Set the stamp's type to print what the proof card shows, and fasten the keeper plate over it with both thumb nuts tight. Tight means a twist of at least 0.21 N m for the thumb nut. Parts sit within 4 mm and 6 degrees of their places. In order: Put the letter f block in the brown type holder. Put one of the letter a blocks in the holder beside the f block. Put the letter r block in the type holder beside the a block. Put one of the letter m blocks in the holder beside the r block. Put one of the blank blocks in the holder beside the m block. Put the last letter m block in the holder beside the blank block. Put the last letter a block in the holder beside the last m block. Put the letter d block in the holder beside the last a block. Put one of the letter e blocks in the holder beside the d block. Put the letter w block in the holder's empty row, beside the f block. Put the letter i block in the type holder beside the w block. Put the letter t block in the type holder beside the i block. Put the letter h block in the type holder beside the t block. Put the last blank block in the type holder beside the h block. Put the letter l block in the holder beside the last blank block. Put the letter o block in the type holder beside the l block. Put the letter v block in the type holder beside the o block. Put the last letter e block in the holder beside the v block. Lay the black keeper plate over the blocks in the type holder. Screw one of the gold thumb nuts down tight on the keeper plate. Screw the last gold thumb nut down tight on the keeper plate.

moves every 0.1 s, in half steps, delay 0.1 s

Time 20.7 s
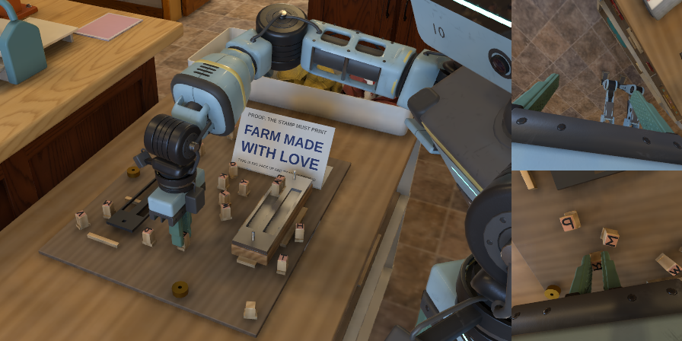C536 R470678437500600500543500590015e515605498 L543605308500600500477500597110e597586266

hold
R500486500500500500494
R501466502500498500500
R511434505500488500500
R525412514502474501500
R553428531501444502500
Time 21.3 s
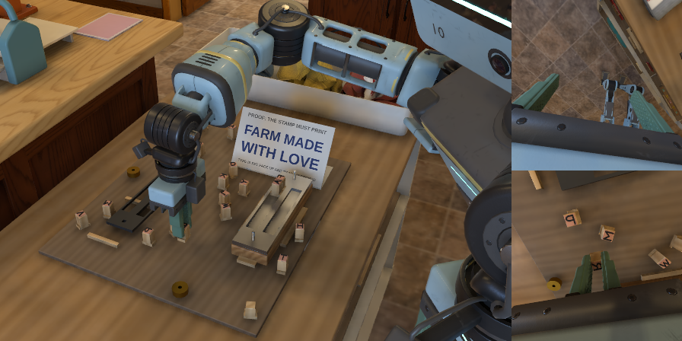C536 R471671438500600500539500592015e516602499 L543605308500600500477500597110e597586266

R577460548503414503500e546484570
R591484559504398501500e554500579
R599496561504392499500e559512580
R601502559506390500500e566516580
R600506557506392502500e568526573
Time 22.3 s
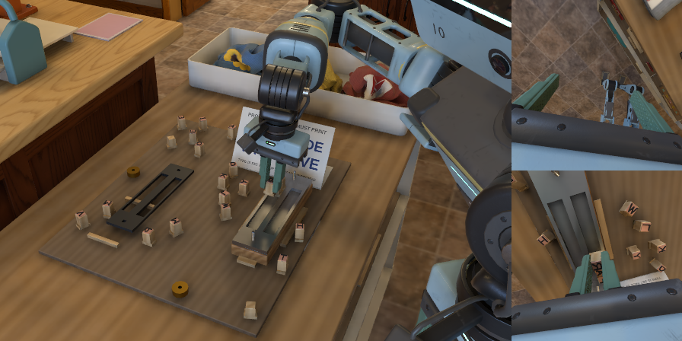C536 R512668462494600502410494543015e543607532 L543605308500600500477500597110e597586266

R500506500
hold
hold
R501502504500502500500
R503504509
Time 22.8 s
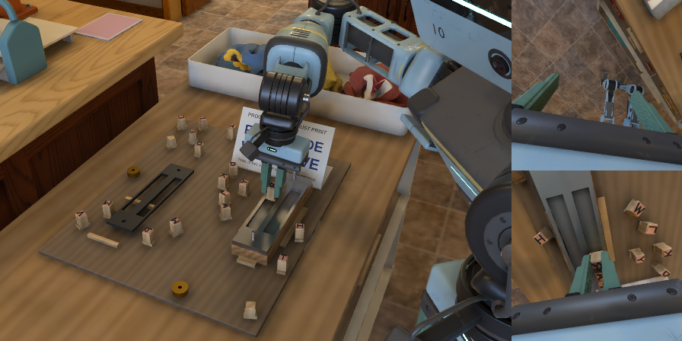C536 R512670462495600502409494542015e543607532 L543605308500600500477500597110e597586266

R507504506
R508504502
R505506504499500496500
R502508507497500491500
R500508506497500491500
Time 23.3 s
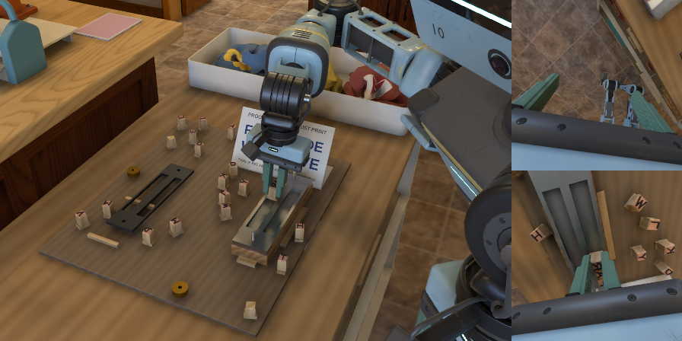C536 R513671463497600501409497542015e545608533 L543605308500600500477500597110e597586266

R499506504497500495500
hold
hold
R499504502500500500515
R499504502500500500510
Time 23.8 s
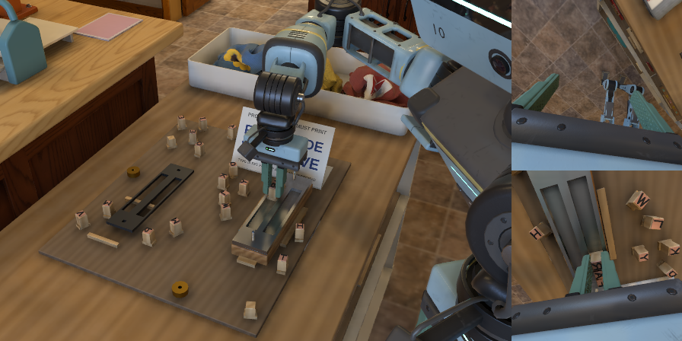C536 R513671464500600500409500542016e545609533 L543605308500600500477500597110e597586266

hold
hold
R501496498
R498484499
R498472499
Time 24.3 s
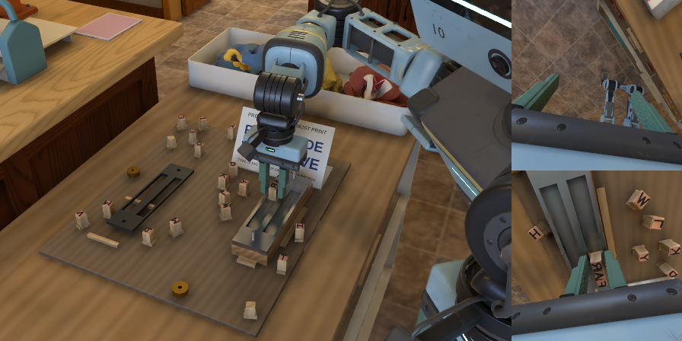C536 R513671464500600500409500542025e545609534 L543605308500600500477500597110e597586266

R498462499
R491458495500494500500
R465472485500474500500
R433490474500454500500e453474461
R403500461501434498500
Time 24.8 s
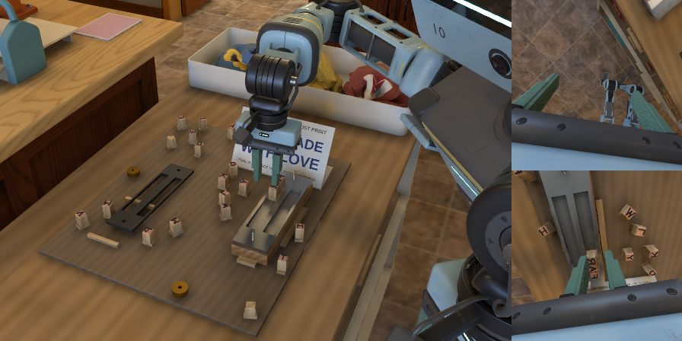C536 R505663461500600500403500525025e540604529 L543605308500600500477500597110e596586266

R381502452500418500500
R374504448500412500500
R378506449499414502500e432490415
R395522454499426502500
R415538464499440502500
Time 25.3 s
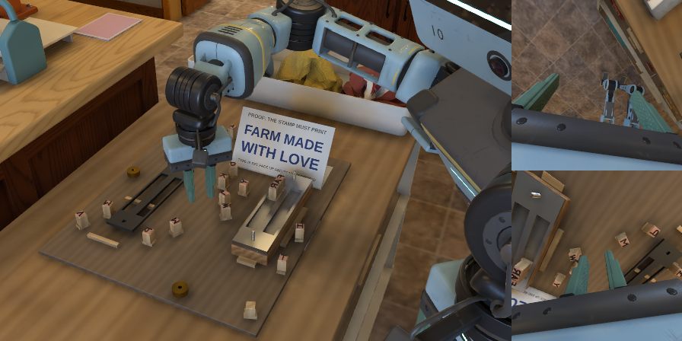C536 R473665448501600500413501451025e521602508 L543605308500600500477500597110e596587266

R450542479499464502500
R481534492499486502500
R496520499
hold
hold
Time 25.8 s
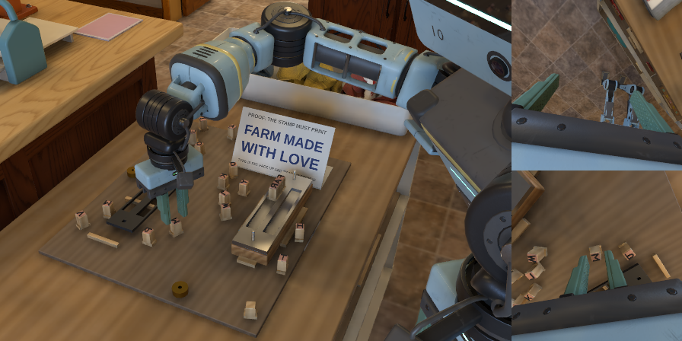C536 R466672445500600500422500438025e517605502 L543605308500600500477500597110e596587266

hold
R502512501
R504524501
R504528501
R502526499
R502518499
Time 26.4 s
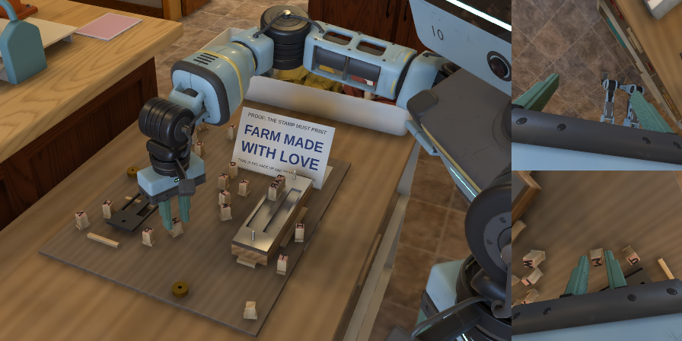C536 R467677445500600500422500438025e517608503 L543605308500600500477500597110e596587266

R502510499500500500485
R500504500
hold
hold
R500498500500502500500
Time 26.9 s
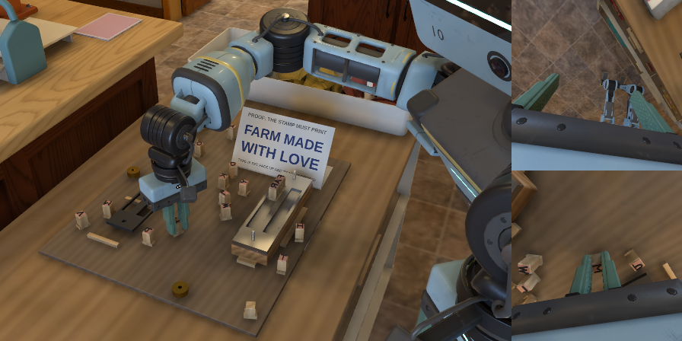C536 R467679445500600500422500438015e517608502 L543605308500600500477500597110e596587266

R510486503500510500494
R527470508499520502500
R561444518501544502500
R591428529501568502500e550460565
R609444535501582504500
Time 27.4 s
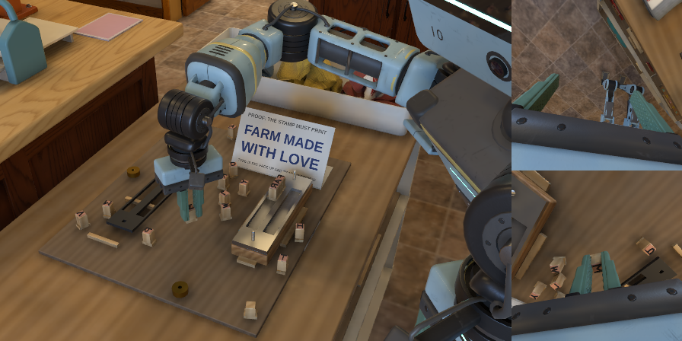C536 R477670448498600500409498459015e520605508 L543605308500600500477500597110e596587266

R614476536499586504500
R612494536499584502500
R607498534499580502500
R580508524499558502500e539510537
R548518514499534502500e523504520
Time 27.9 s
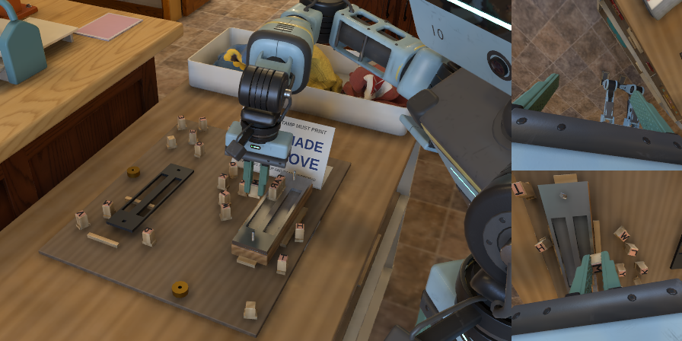C536 R506665457494600502406494533015e536604526 L543605308500600500477500597110e596587266

R519522506500516500500e508508509
R506520502e501506502
R502514501e499500498
Re500500500
hold
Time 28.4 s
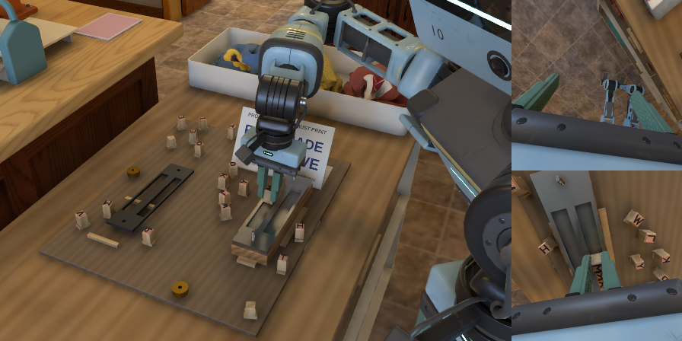C536 R510669458494600503410494542015e539605529 L543605308500600500477500597110e596587266

hold
R499504502
R501508504
R503508503
R508506500501498498500
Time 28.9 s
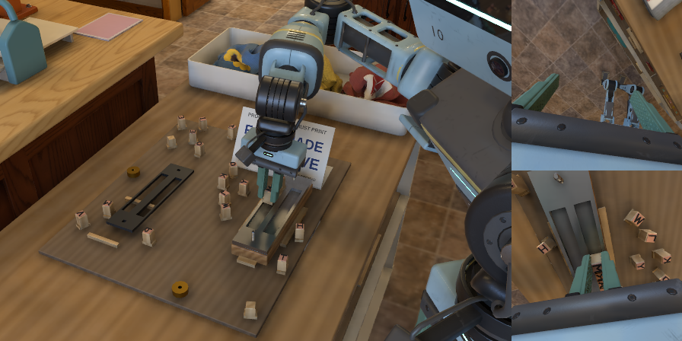C536 R510670458494600503410494542015e540605529 L543605308500600500477500597110e596587266

R505506504499498496500
R502508507497500491500
R500508506497500491500
R499506502497500495500
R500502500
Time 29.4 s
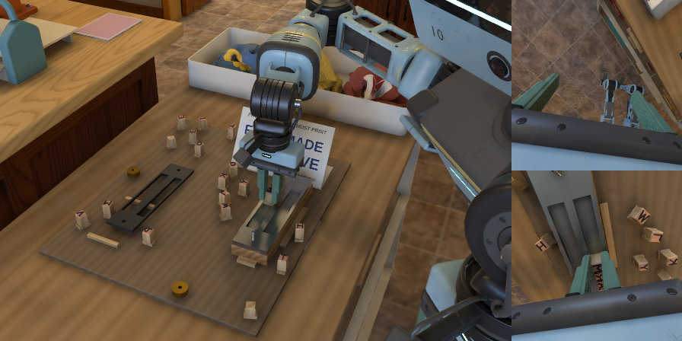C536 R511672460499600501409499542015e540606530 L543605308500600500477500597110e596587266

hold
hold
R500502500500500500514
R500502500500500500510
hold
hold
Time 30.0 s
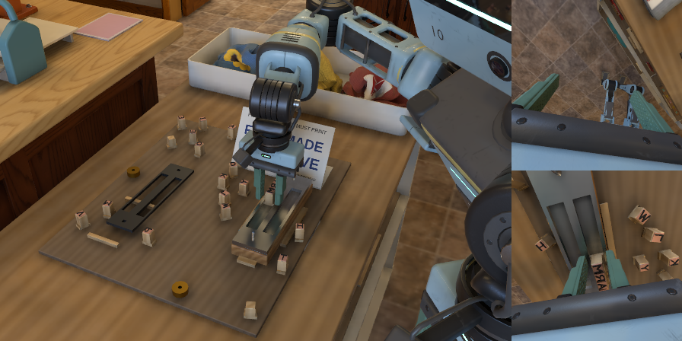C536 R511672459500600500409500542025e540607530 L543605308500600500477500597110e596587266

R500492500
R499480502
R500466500
R501458496
R498464479498496499500
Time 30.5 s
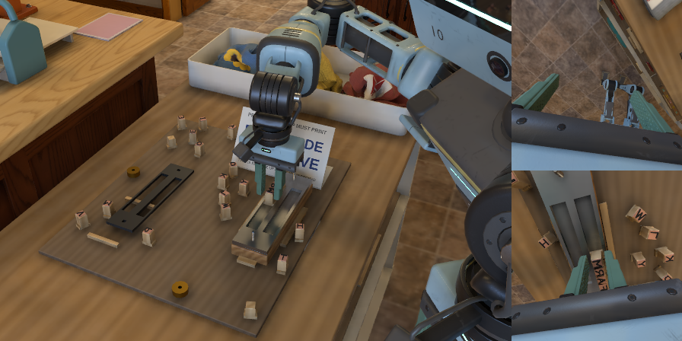C536 R511668460500600500409500542025e541606530 L543605308500600500477500597110e596587266

R493484448494492500500
R488498413489488501500
R487502383485482502500e432476427
R485500368482480503500e430474414
R483498361482480505500
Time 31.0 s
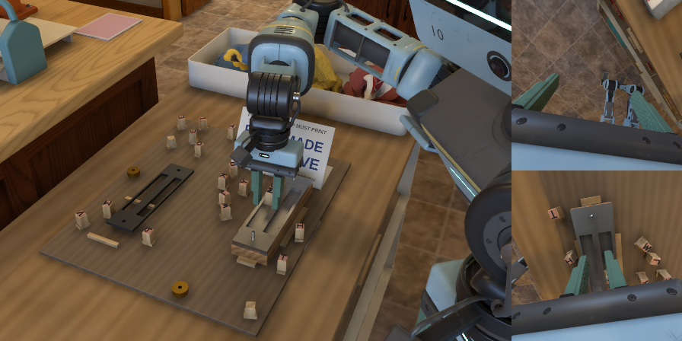C536 R508663438499600491405502531025e526599515 L543605308500600500477500597110e596586266

R483498361482478505500
R482500359482478505500
R482516371482482505500e455506405
R483540397486486506500
R489548432490490505500
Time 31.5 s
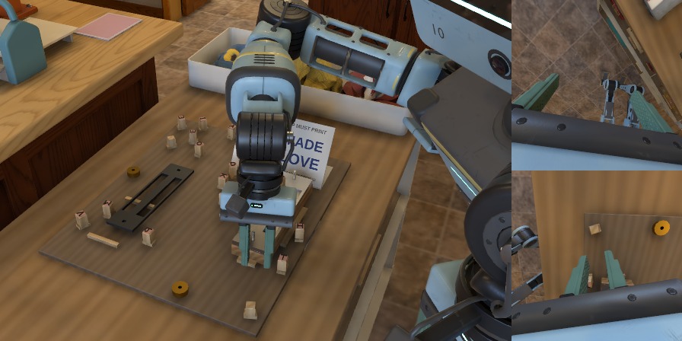C536 R503666402498597476401501513025e512601489 L543605308500600500477500597110e597586266

R495542467493494502500
R497526491
R498512499
hold
R500500500
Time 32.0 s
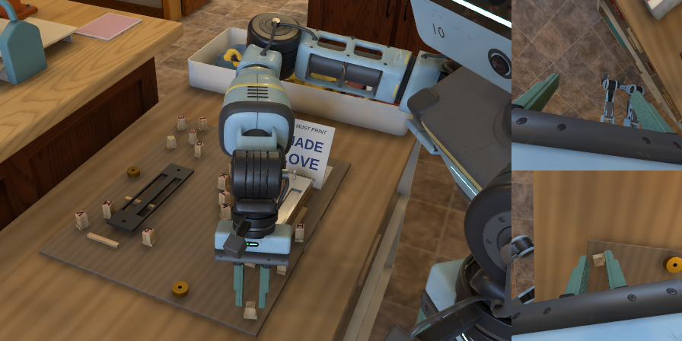C536 R502673396498596473400500509025e511605486 L543605308500600500477500597110e597586266

hold
R500504500
R499512498
R499520496
R501524498
R500522500
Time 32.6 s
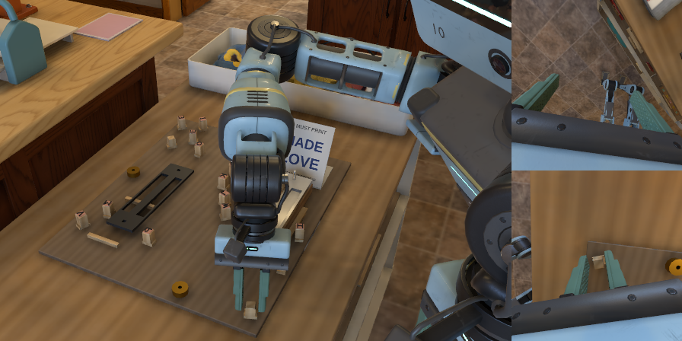C536 R502676395498596472400500509025e510607485 L543605308500600500477500597110e597586266

R500514500
R500506500500500500485
hold
hold
hold
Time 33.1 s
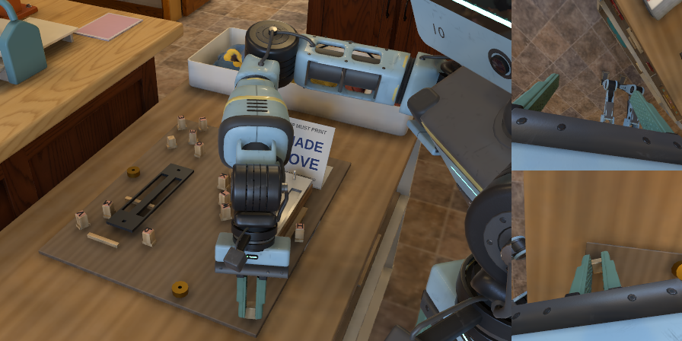C536 R502679395498596473400500509015e510608485 L543605308500600500477500597110e597586266

R500492508500502500494
R500476521502504501500
R504446551501508502500
R506412592501516502500e543452592 Le500500500
R510406622501522502500e564454621
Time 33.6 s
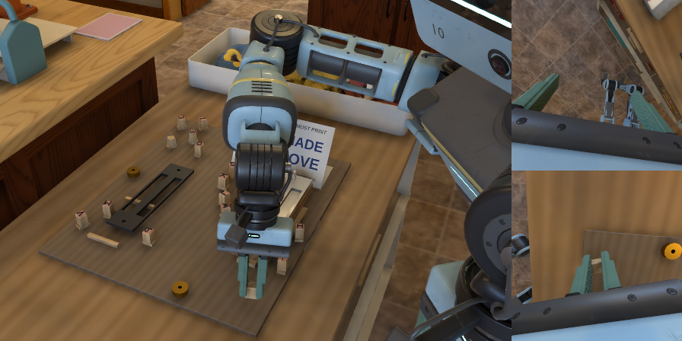C536 R503671403495596473401499514015e512605491 L543605308500600500477500597110e597586266

R512428635501522502500e579478628
R513460639503522503500e588504624
R514486642503524503500e599524617
R514520629501522502500
R511552610501518502500
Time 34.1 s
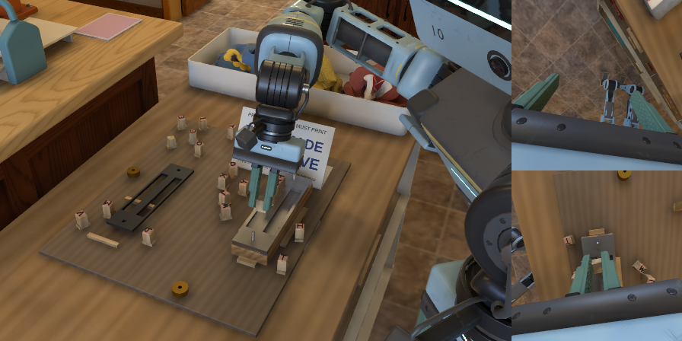C536 R506659443485596476407495537015e540604529 L543605308500600500477500597110e596587266

R508562578502512501500
R502546536502506501500
R499528510
hold
R500502500
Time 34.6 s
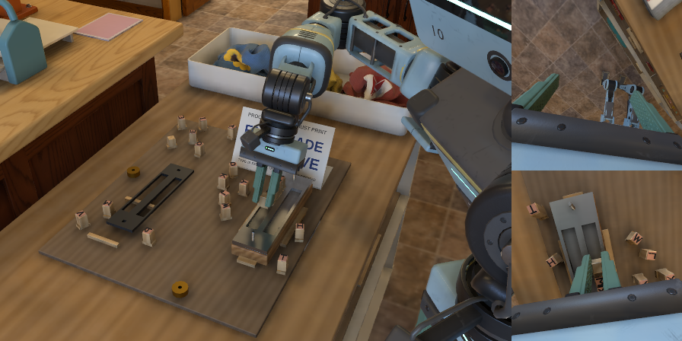C536 R507669453483596478409494542015e548611536 L543605308500600500477500597110e596587266

hold
hold
R504502501
R505504504
R503506505
R503508503
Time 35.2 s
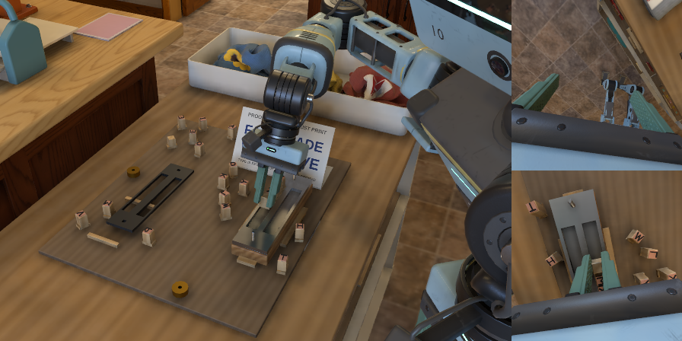C536 R508670454483596478409494542015e549611536 L543605308500600500477500597110e596587266

R506506502
R508504500
R505506504497500495500
R505508506495500490500
R503508505497500491500
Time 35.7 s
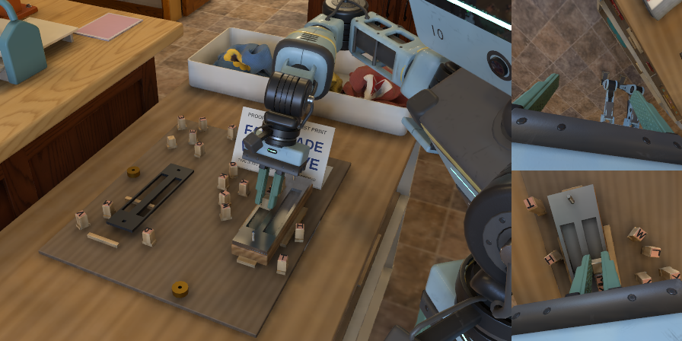C536 R509672455486596476409497542015e551612537 L543605308500600500477500597110e596587266

R501506504498500493500
R499504502
hold
hold
R500500500
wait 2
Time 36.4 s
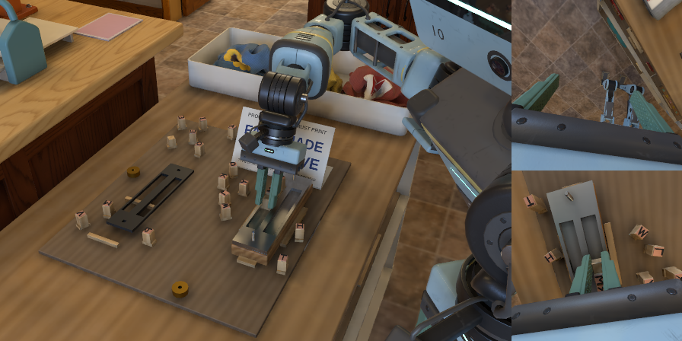C536 R509672455489596475409500542015e551613537 L543605308500600500477500597110e596587266

hold
R500500500500500500514
R500500500500500500510
hold
hold
R500496500
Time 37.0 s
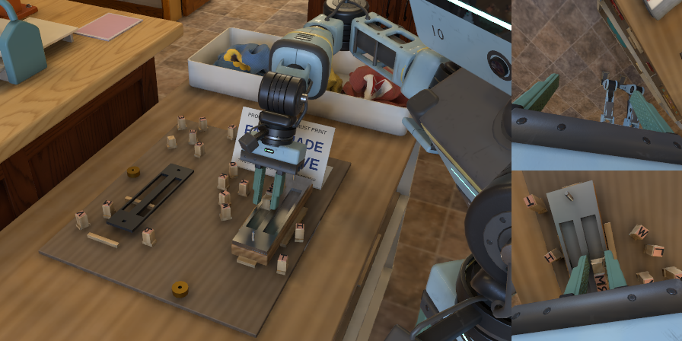C536 R509672455489596475409500542025e551613537 L543605308500600500477500597110e596587266

R502484501
R502472501
R500458500
R487458500503492503500
R456476499508474507500
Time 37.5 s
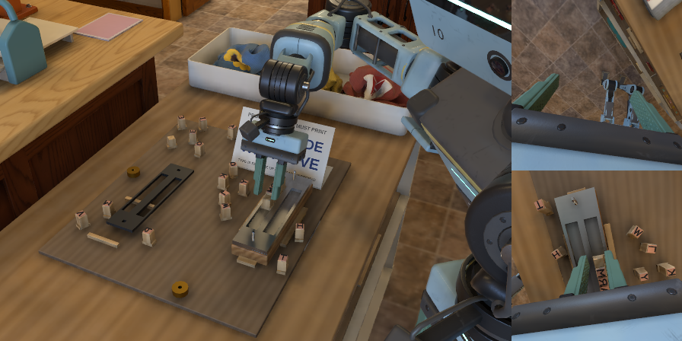C536 R508664455488596476408499540025e551611537 L543605308500600500477500597110e596587266

R425496500514454510500
R394502504519434514500e440476457
R373500506524420518500
R365498506525416516500
R367500504525416514500
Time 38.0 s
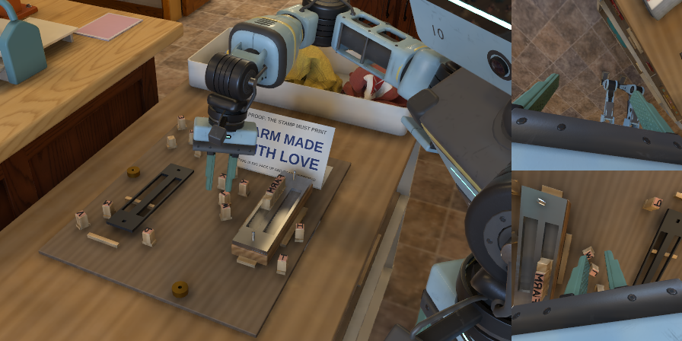C536 R483663456488598485402486486025e538606528 L543605308500600500477500597110e596586266

R368498502526418512500e430488421
R372498503524422509500e434486413
R379500501523424507500
R387500502522428504500
R399516503520434504500
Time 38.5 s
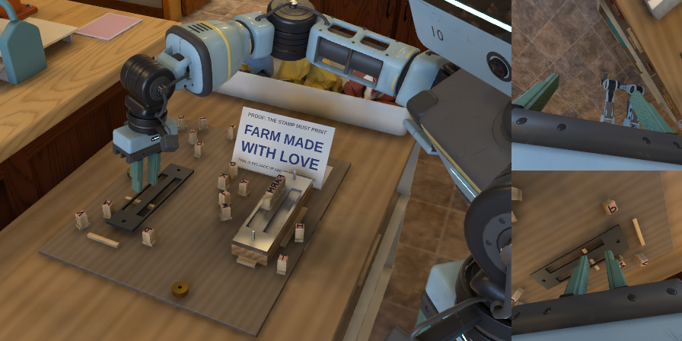C536 R449663457488599497440491421025e519604506 L543605308500600500477500597110e596587266

R417538505518444503500
R446544505512464502500
R475536501506484502500
R493522502
R499508502
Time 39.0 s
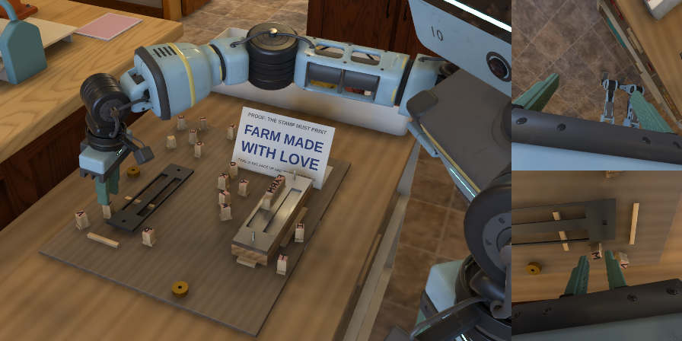C536 R433671458487599503471500404025e510610487 L543605308500600500477500597110e596587266

hold
hold
R500512500500496500500
R499524502500494500500
R499530502500496500500
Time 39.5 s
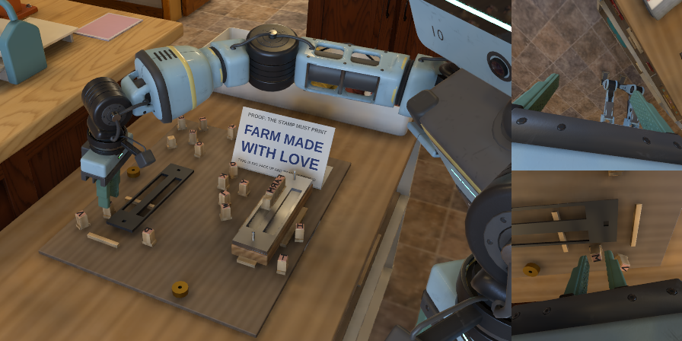C536 R433674458487599503474500404025e510611488 L543605308500600500477500597110e596587266

R500526500
R500518500
R500510500500500500485
R500504500
hold
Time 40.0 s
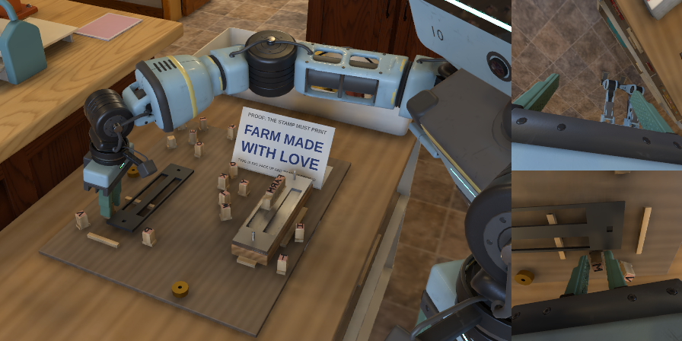C536 R433679458487599503474500403015e510614488 L543605308500600500477500597110e596587266

hold
R500498500
R502488501500500500494
R509470498500504500500
R532438497498522499500
R561416493498542499500e521442548
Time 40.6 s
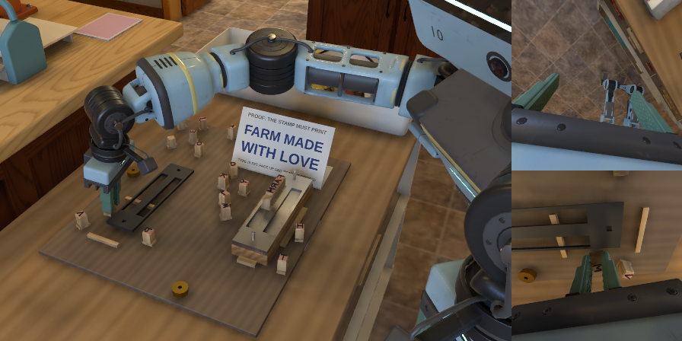C536 R434675458487599503473500404015e511612489 L543605308500600500477500597110e596587266

R584430492499558498500
R601456490497568497500
R607480492497574497500
R609492491497576497500
R612500490499576498500e529486542
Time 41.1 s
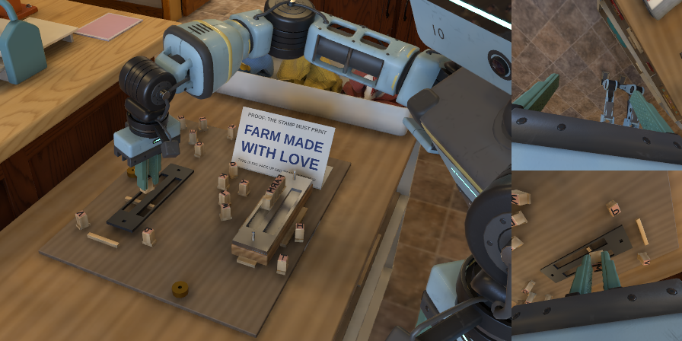C536 R456660456490599507427498431015e519601504 L543605308500600500477500597110e596586266

R618502489500578500500e530486540
R622504489502580501500e524494532
R622502490502580501500e523490528
R619498492502582501500
R607498492501574502500
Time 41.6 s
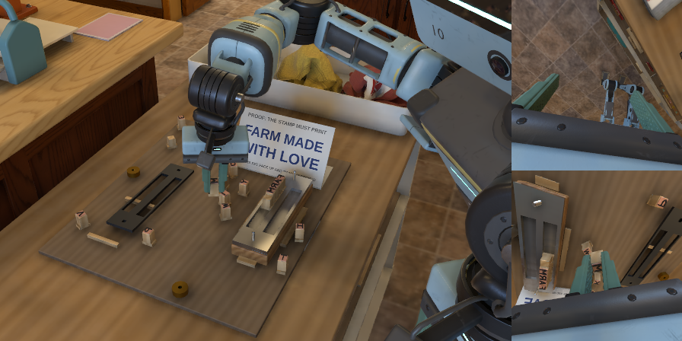C536 R488660452496599512400496497015e526598514 L543605308500600500477500597110e596587266

R586500492504560501500
R556514496502538501500
R524536497500518500500
R506544500
R502536501
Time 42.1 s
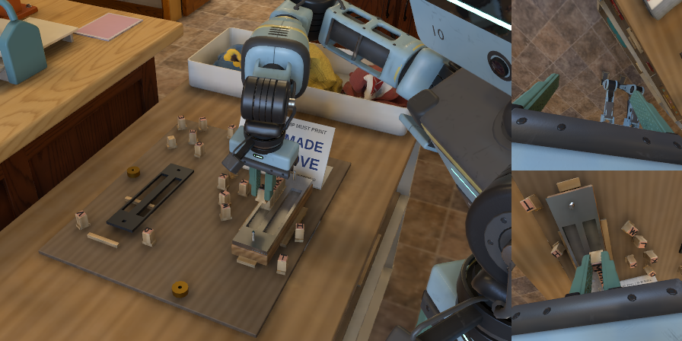C536 R507665451500599515410494542015e527600516 L543605308500600500477500597110e596587266

R500522500
hold
hold
R500500500
R501502504
R502504509
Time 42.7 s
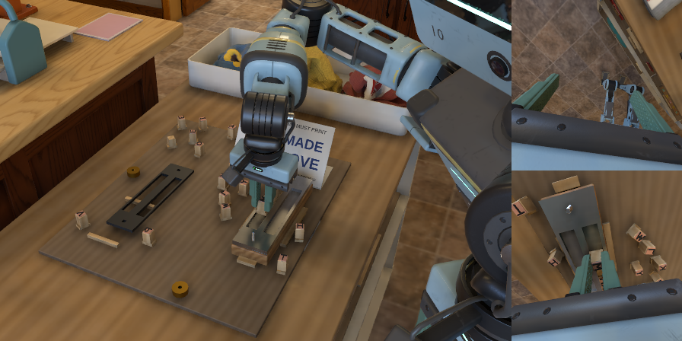C536 R507669451500599515410494542015e527601516 L543605308500600500477500597110e596587266

R500504508
R501506504e502496501
R504506501
R506506500
R503506503499500496500
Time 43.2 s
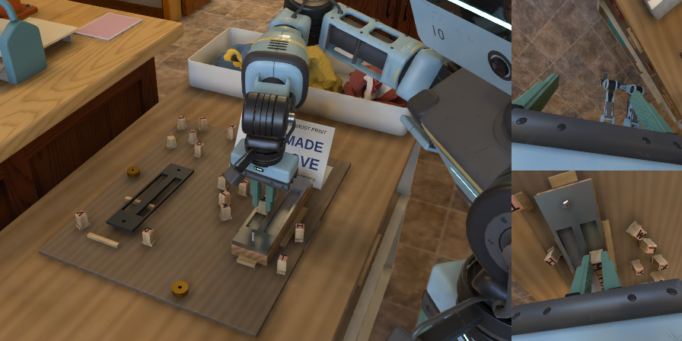C536 R508670452500599515410494542015e528601517 L543605308500600500477500597110e596587266

R502508507497500491500
R500510506497500491500
R499508504498500493500
hold
hold
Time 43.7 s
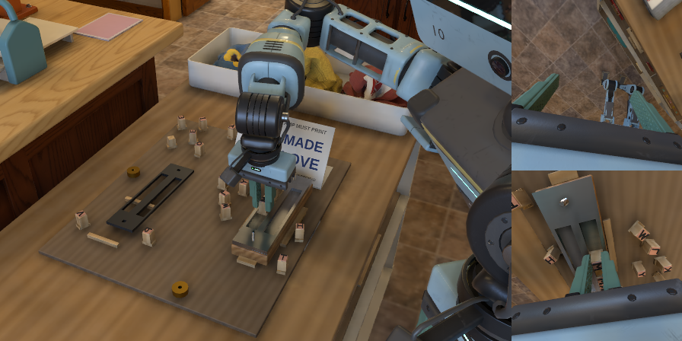C536 R508671453506599513409500542015e529602518 L543605308500600500477500597110e596587266

R500500500
hold
hold
hold
R500500500500500500514
R500500500500500500510
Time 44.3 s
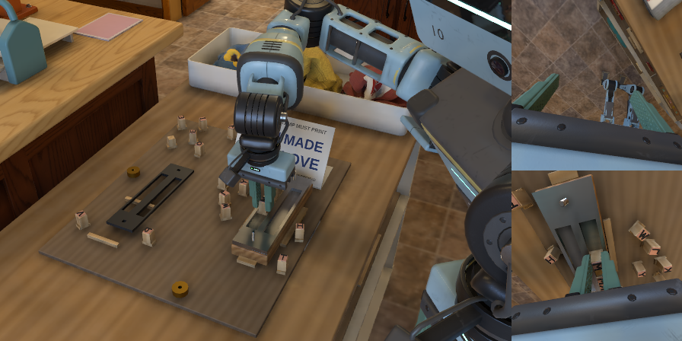C536 R508671453506599513409500542015e528602518 L543605308500600500477500597110e596587266

hold
hold
hold
R499490502
R499476502
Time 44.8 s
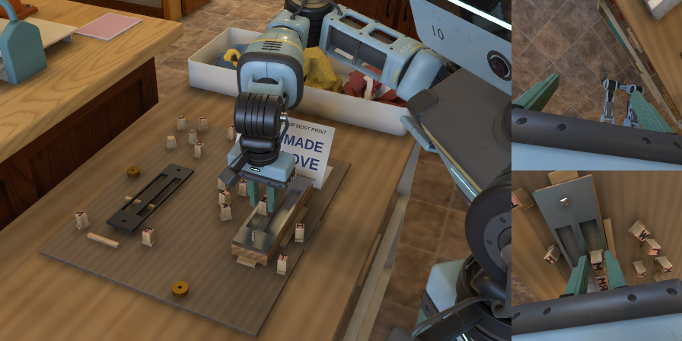C536 R508671453506599513409500542025e529602518 L543605308500600500477500597110e596587266

R499444502500502500500
R499410504500504500500
R492388527499520504500e533462522
R484382560498542506500e547480539
R478388596498564508500e559508555
